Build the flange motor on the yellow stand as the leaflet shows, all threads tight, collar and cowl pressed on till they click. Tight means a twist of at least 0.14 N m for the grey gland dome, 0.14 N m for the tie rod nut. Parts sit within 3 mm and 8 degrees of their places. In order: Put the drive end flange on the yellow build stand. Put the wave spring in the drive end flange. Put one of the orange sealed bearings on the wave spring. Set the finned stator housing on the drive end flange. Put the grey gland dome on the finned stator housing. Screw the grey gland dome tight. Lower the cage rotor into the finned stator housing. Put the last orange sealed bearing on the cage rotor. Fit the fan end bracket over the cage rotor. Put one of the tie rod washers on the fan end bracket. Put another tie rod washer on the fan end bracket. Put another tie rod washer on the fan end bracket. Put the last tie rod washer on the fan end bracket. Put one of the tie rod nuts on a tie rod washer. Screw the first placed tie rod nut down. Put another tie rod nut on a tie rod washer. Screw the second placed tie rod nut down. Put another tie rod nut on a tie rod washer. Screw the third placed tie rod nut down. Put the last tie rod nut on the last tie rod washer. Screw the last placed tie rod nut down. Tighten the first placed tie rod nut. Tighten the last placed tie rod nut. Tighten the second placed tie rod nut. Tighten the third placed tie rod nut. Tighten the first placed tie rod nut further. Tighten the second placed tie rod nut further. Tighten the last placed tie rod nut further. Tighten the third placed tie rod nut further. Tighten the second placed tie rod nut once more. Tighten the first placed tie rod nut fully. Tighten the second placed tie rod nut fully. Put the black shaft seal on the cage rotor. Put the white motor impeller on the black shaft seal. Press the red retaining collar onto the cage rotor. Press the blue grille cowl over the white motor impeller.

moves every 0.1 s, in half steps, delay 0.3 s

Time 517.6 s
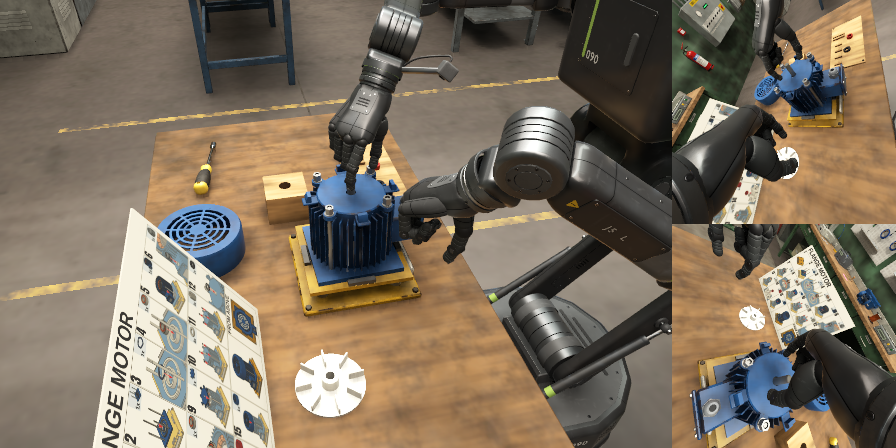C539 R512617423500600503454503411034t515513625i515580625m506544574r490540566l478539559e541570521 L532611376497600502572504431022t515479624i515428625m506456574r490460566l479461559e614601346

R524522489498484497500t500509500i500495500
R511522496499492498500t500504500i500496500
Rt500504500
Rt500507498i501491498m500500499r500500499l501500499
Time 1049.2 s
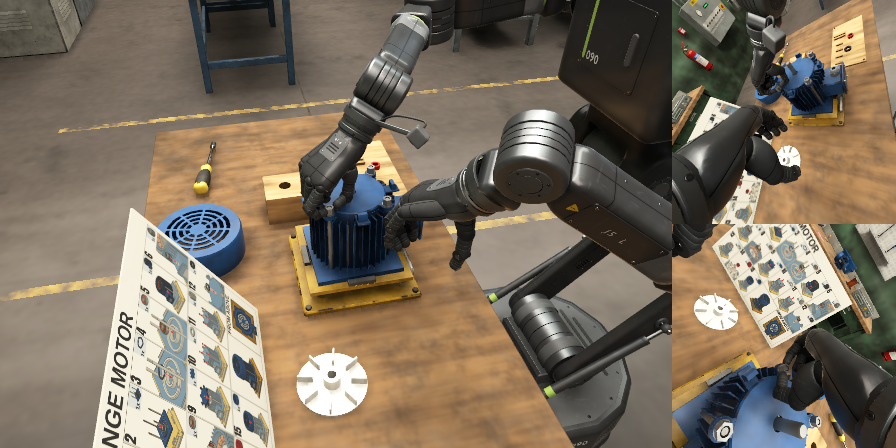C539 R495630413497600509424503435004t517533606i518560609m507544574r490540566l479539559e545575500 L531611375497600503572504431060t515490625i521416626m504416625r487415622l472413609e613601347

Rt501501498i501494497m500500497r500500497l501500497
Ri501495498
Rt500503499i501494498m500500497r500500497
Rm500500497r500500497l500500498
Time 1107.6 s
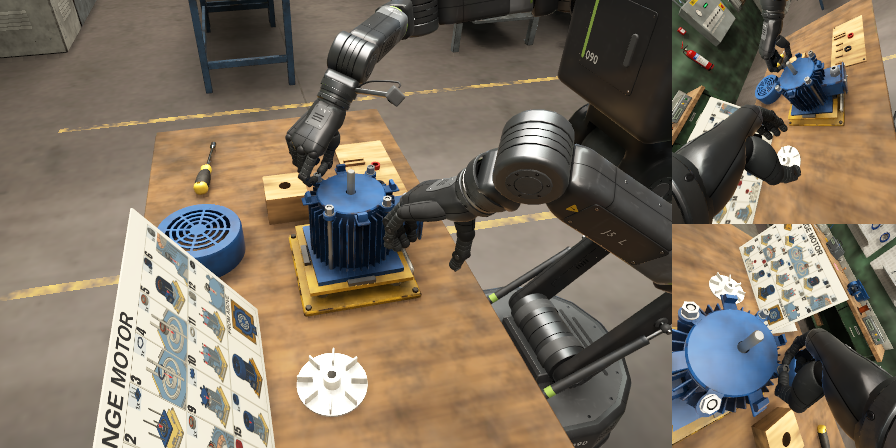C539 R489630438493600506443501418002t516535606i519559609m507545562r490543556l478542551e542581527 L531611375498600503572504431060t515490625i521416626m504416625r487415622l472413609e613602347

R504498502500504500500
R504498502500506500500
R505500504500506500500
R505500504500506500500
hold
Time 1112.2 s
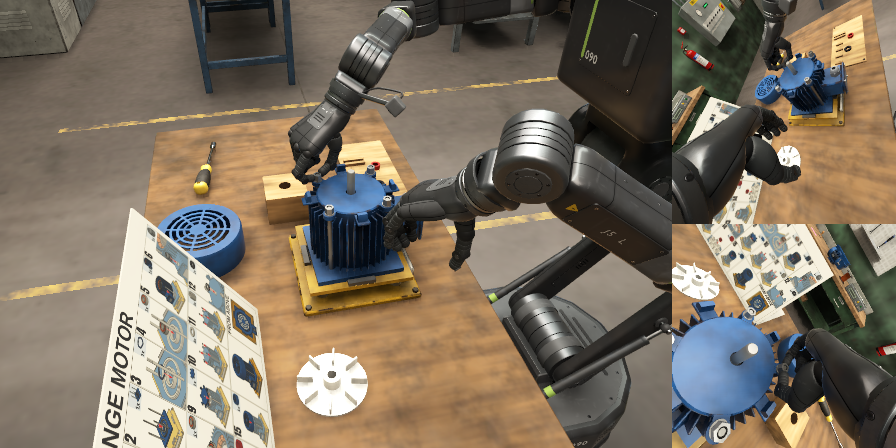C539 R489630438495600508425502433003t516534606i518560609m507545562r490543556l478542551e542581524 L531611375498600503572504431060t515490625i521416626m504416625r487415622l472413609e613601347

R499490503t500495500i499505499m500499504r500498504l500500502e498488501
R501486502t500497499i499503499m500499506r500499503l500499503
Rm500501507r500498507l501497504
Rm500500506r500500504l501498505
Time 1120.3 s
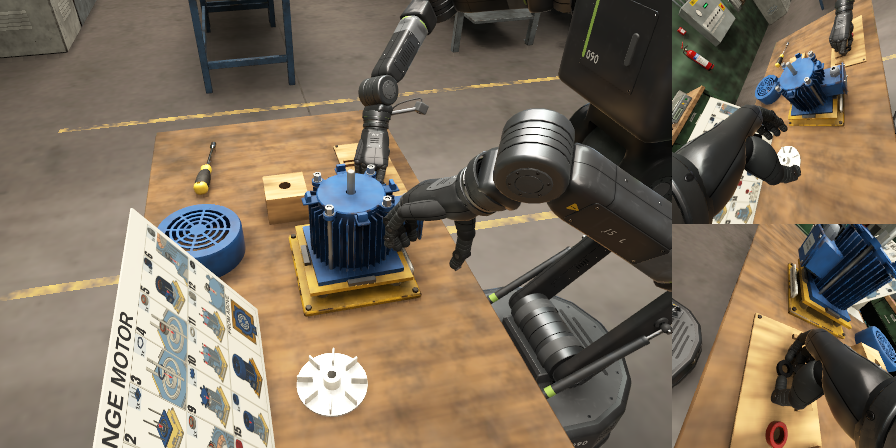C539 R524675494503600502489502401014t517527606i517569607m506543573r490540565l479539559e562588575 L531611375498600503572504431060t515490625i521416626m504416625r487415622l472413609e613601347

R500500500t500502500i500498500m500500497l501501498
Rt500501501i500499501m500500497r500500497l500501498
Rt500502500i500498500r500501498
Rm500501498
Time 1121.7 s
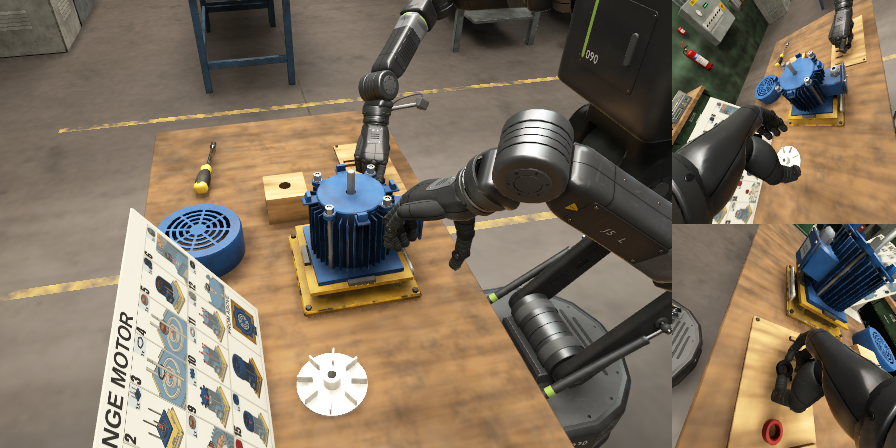C539 R524671494503600502489502401013t518528606i517567607m506545563r490542556l478542551e562587576 L531611375498600503572504431060t515490625i521416626m504416625r487415622l472413609e613601347

Rm500499502r500499502l500499502
hold
hold
hold
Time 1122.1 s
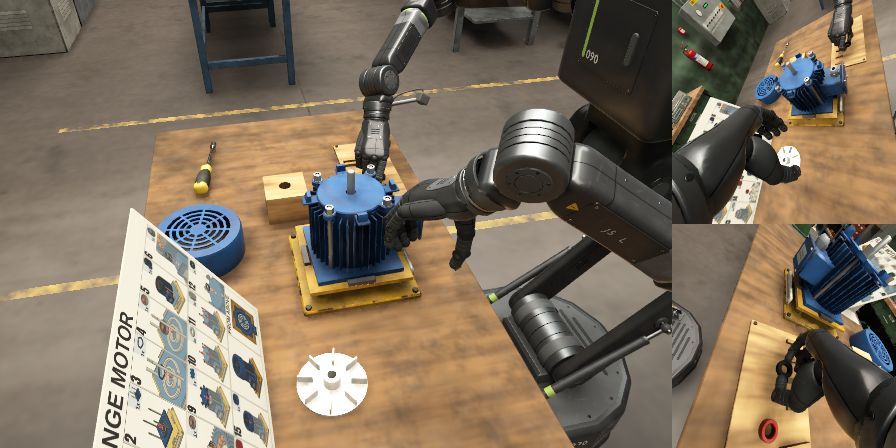C539 R524669494503600502489502401013t517528606i517567608m506544566r490542559l479541553e563585577 L531611375498600503572504431060t515490625i521416626m504416625r487415622l472413609e613601347

hold
R502498499
hold
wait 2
R501474502 L503490501
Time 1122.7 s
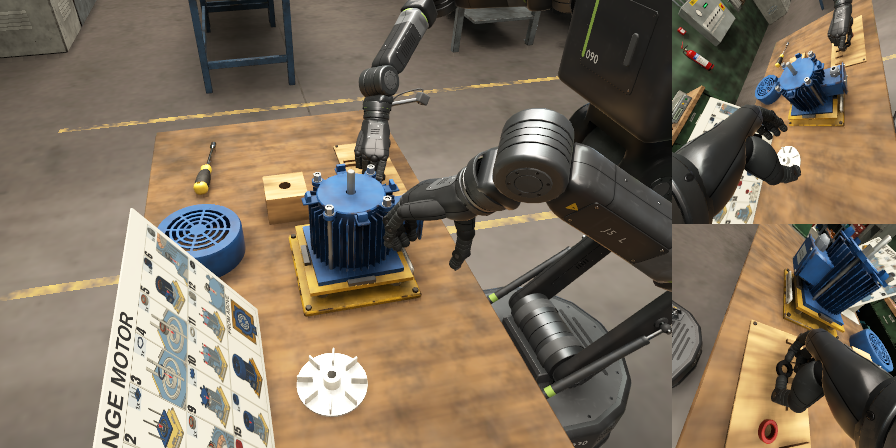C539 R524669493503600502489502401012t517528606i517567608m506544567r490541560l478540554e562585577 L531611375498600503572504431060t515490625i521416626m504416625r487415622l472413609e613601347

R500446504 L503482501
R500404504e510456522 L503478501
R502378503e511444524 L503480501
R503370501m500500501e512446521 L502482499
R503384494t500503499i501497499m500501500e507458512 L500486500
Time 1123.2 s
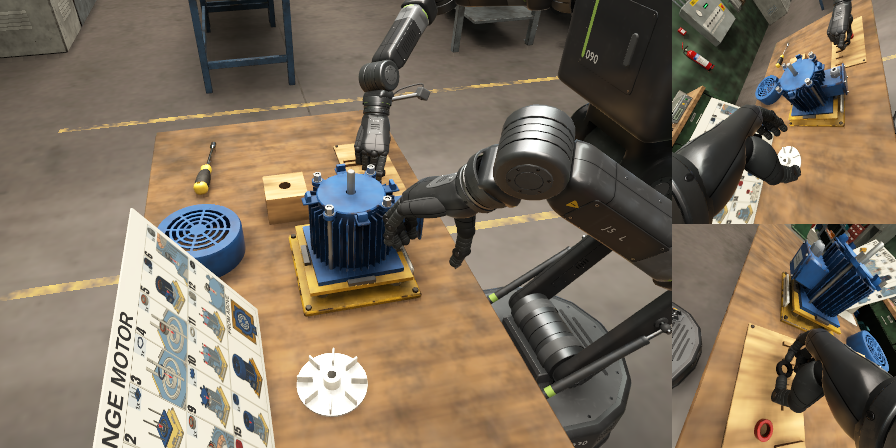C539 R523664494503600502489502401012t517528606i517567608m506544567r490541560l478540554e563583578 L531610375497600503572504431060t515490625i521416626m504416625r487415622l472413609e613601347

R494410469i501496499m500501499r500500499l500500499e483466487
R484438440t500504499i501495498m500501498r500501498l500501498 L503496501
R474454407t500502499i500497499 L502498499
R466454381i500498499r500501500l501500500
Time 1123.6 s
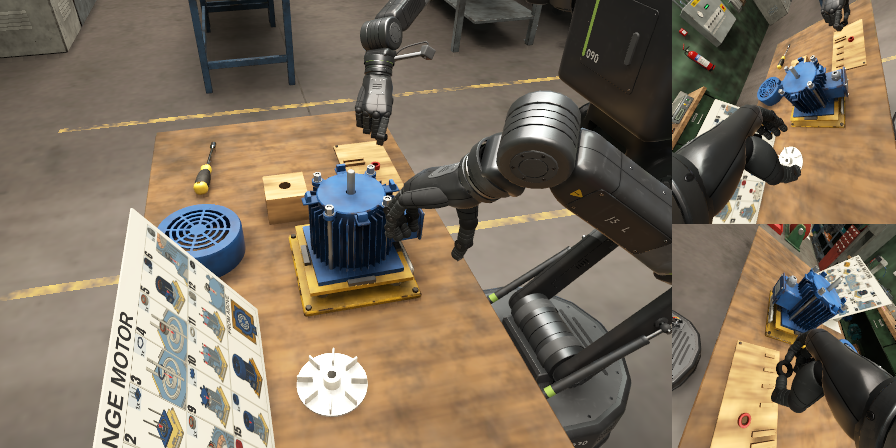C539 R524637493503600502489502401013t517528606i517567608m506544567r490541560l478540554e564571581 L531606375497600503572504431060t515490625i521416626m504416625r487415622l472413609e611599347

R462454370m500499501r500500501
R462452370l501499502e439478385
R465452370t500503499i500497499l500500501e448474378
R467454371t500504499r500500499e459478376
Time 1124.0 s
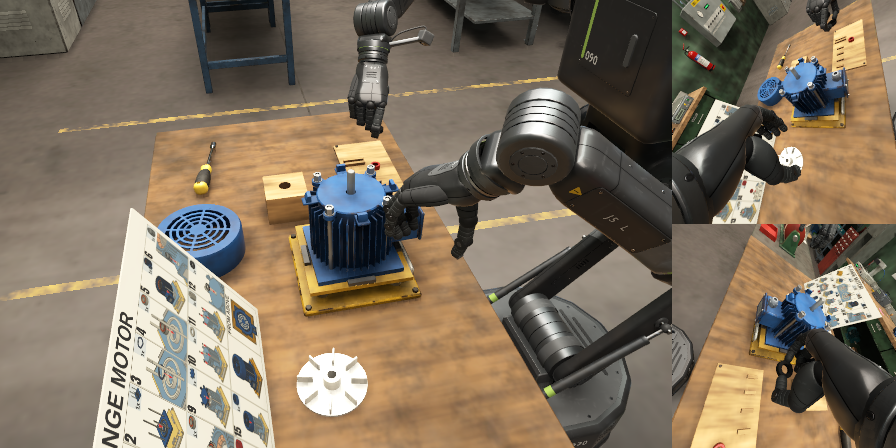C539 R518627473504600502489502401013t517528606i517567608m506545566r490542559l478541553e551568564 L531606375498600503572504431060t515490625i521416626m504416625r487415622l472413609e611600346

R467462383i501496498m500501498l500501499e471486381
R468468396t501505499i501495498r500501498l500501498
R475474420m500501497r500501498
R484490444l500501498
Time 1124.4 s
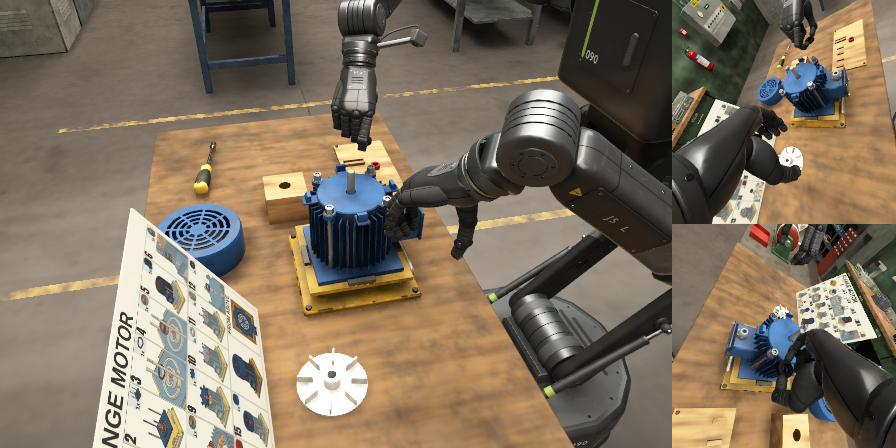C539 R510618446504600502489503401012t517528606i517567608m506544567r490542559l478540554e542564539 L531606375497600503572504431060t515490625i521416626m504416625r487415622l472413609e611600346

R490506467t500505498r499500498
R493518481t500504499i501496499
R496516493t500502499i500498499m500500501r500500501l501499501
R500506500m500499502r500499502l501499502
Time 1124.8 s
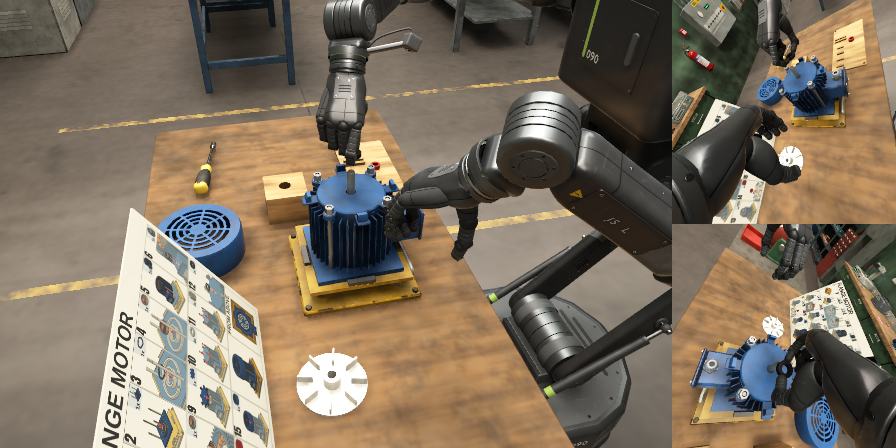C539 R506615431504600502489503401013t517528606i517567607m506545564r490543557l478542552e541564526 L531606375498600503572504431060t515490625i521416626m504416625r487415622l472413609e612599346

Rm500499503r500499503
Rl500499502
hold
hold
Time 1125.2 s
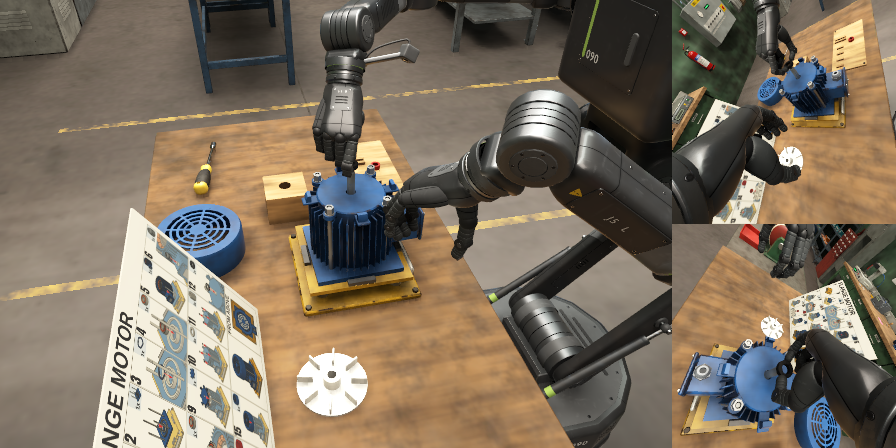C539 R504618428503600502489502401013t517528606i517567607m506544565r490542558l479541553e541566522 L531606375498600503572504431060t515490625i521416626m504416625r487415622l472413609e612599346

hold
hold
R500498504
hold
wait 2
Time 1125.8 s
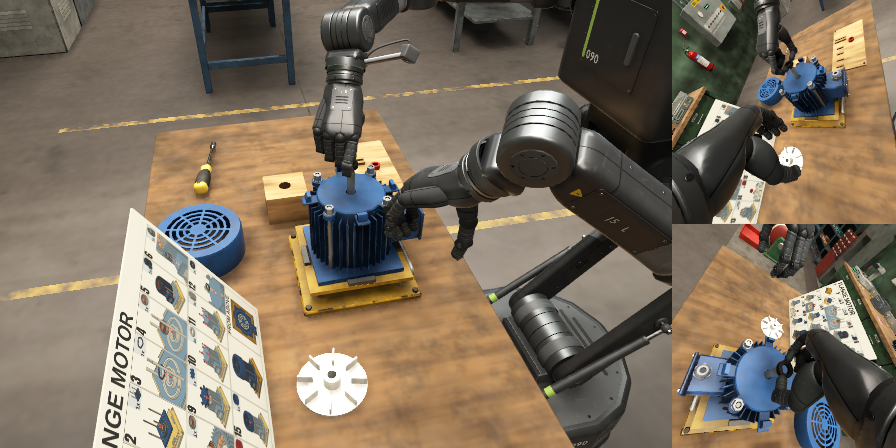C539 R504618428503600502489502401013t517528606i517567607m506544566r490542559l478540554e541566522 L531606375498600503572504431060t515490625i521416626m504416625r487415622l472413609e612599346

hold
hold
hold
R505504501
R509510499
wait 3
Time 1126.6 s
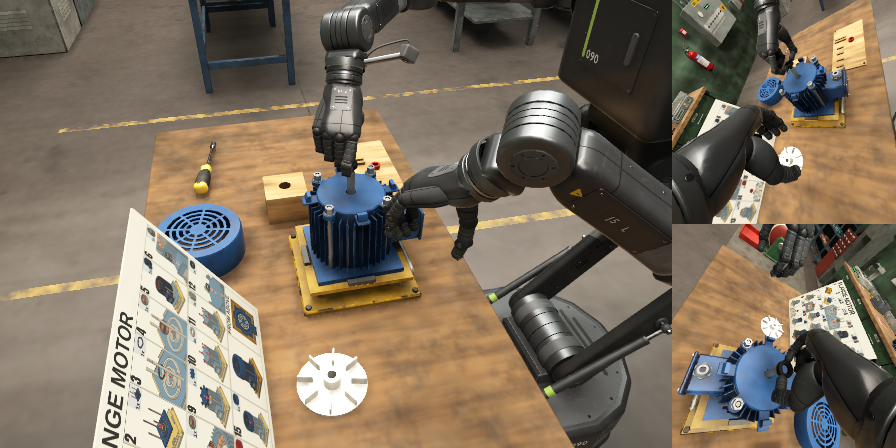C539 R505619428503600502489502401013t517528606i517567607m506544566r490542559l478540554e541566523 L531606375497600503572504431060t515490625i521416626m504416625r487415622l472413609e612599346

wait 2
R502500503
R502504503
R501506502
R501504502
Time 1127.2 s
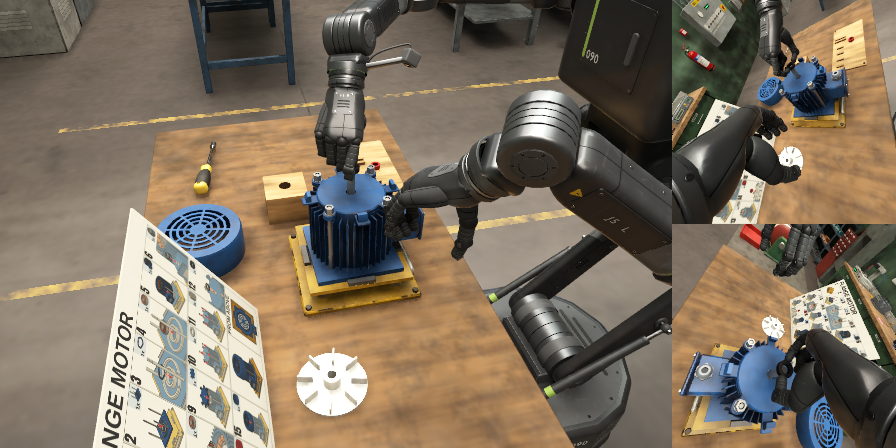C539 R505619428503600502489502401013t517528606i517567607m506544566r490542559l478540554e541567523 L531606375497600503572504431060t515490625i521416626m504416625r487415622l472413609e612599346

R501502502
hold
hold
hold
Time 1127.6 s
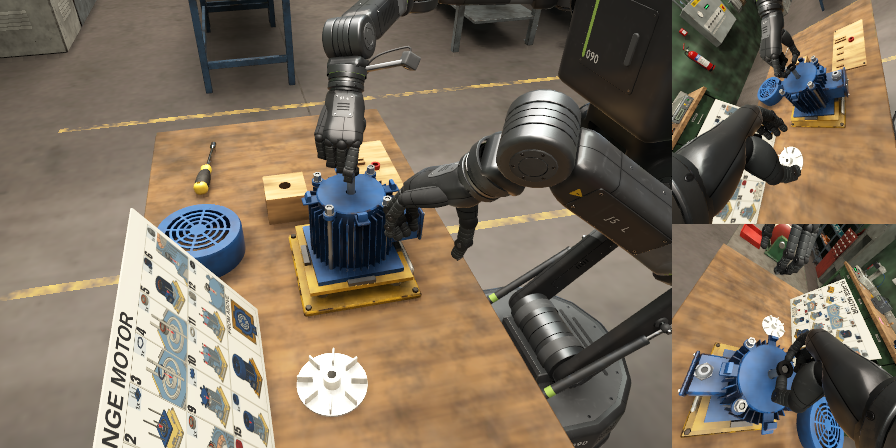C539 R505621428503600502489502401013t517528606i517567607m506544566r490542559l478540554e541567523 L531606375498600503572504431060t515490625i521416626m504416625r487415622l472413609e612599346

hold
R504502502499500491500
R504508502496500481500
R501512502495500475500
R499512503497500474500
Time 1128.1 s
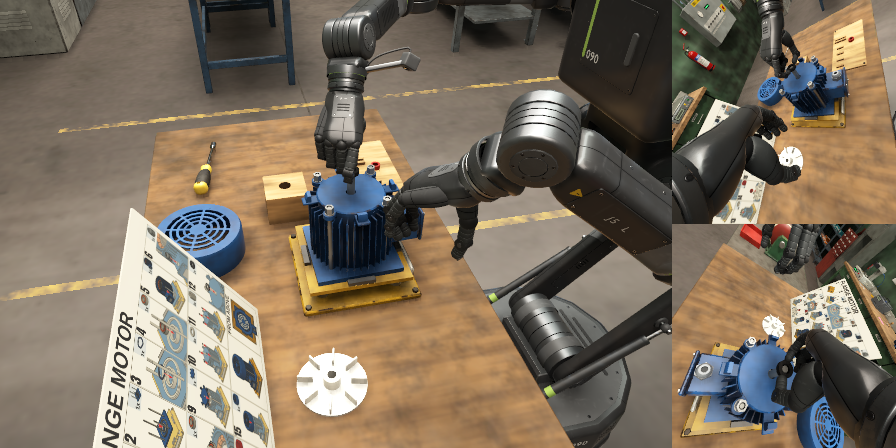C539 R505621428505600502489503401013t517528606i517567607m506544566r490542559l478540554e541568522 L531606375497600503572504431060t515490625i521416626m504416625r487415622l472413609e612599346

R499514503497500474500
R499518503495500475500
R499522503496500477500
R500522504498500480500
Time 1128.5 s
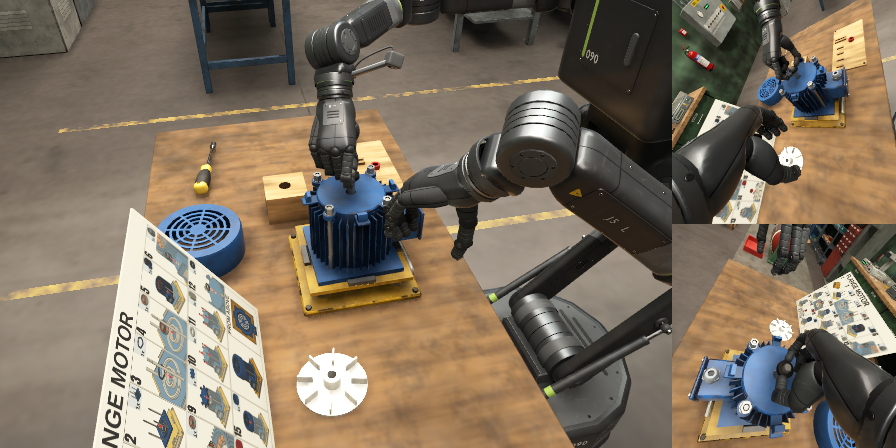C539 R506624428523597499490502401013t517528606i517567607m506544566r490542559l478540554e541574518 L531606375498600503572504431060t515490625i521416626m504416625r487415622l472413609e612599346

R500518504497500488500
R500516504
Rm500500501r500500501
Rt500503499i501497499
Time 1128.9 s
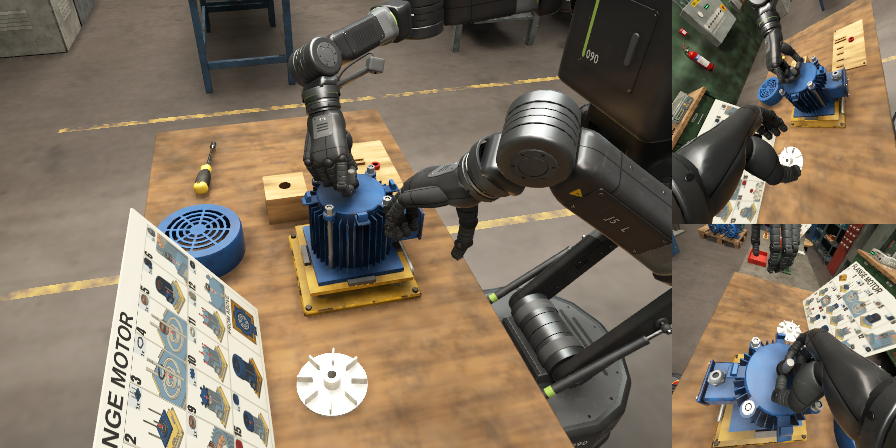C539 R506628428537593497490501401013t517528606i517567607m506544566r490542559l478540554e542579513 L531606375497600503572504431060t515490625i521416626m504416625r487415622l472413609e612599346

Rt500504499i501496499m500500499r500500499
Rl501501499
Rt500505499i500495499m500500497r500501497l501501498
Ri500494499
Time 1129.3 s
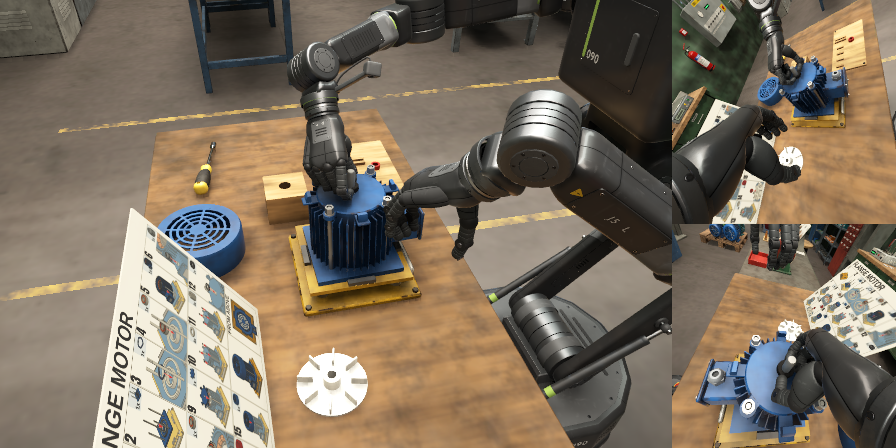C539 R506629428537593497490501401012t517528606i518567607m506544567r490542560l478540554e543579512 L531606375497600503572504431060t515490625i521416626m504416625r487415622l472413609e612599346

Rt500504499i500496499l500500499
Rt500501499i501499499m500500501r500500501l500500501
Rt500499500i501501500
Rt500498500i500502500r500499501
